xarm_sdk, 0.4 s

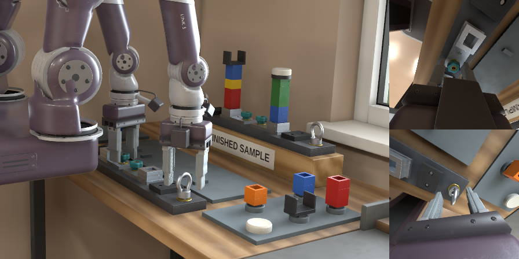R 301 -219 60, 0 0 -100, 62 -79 0, 56. L 305 48 49, 0 0 -100, 96 27 0, 42. Base. Camera -398 -1258 448, 56 80 -22, 83 -56 4
right.set_servo_cartesian([300.9, -218.9, 60.0, 179.9, -0.3, 38.1])
right.set_gripper_position(508)
left.set_servo_cartesian([305.0, 48.3, 48.8, -179.8, 0.0, 105.4])
left.set_gripper_position(379)
base.move(0.0, 0.0, 0.0)

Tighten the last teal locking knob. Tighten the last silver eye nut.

right.set_servo_cartesian([300.3, -219.3, 60.8, 180.1, -0.4, 90.3])
left.set_servo_cartesian([305.2, 48.7, 49.7, -180.2, -0.2, 121.7])
left.set_gripper_position(0)
base.move(0.0, -0.1, 0.0)
